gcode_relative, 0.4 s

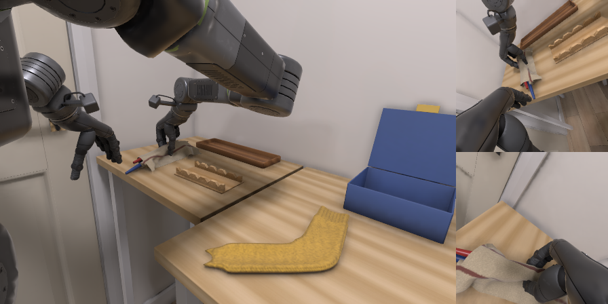R 559 -275 26, 0 0 -100, 84 54 0, 8, tips 14 34 124, 24 56 126, 6 56 125, -10 42 56, -22 41 51. L 366 -118 54, 5 7 -100, -83 56 0, 96, tips 15 12 123, 21 -106 124, 4 -106 125, -13 -107 122, -28 -104 102. Base. Camera -242 -285 273, 93 -22 -30, -22 -97 3

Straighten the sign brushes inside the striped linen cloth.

T1 G91 G1 X0.5 Y-0.2 Z-2.9 A0.0 B0.0 C0.0 S43.0
T1 M100 (thumb) -0.4 -22.1 1.0
T1 M100 (index) -0.2 19.7 0.7
T1 M100 (middle) 0.5 17.8 0.7
T1 M100 (ring) 0.1 -1.5 7.3
T1 M100 (little) 1.0 -1.1 7.5
T2 G91 G1 X-0.4 Y0.0 Z-0.3
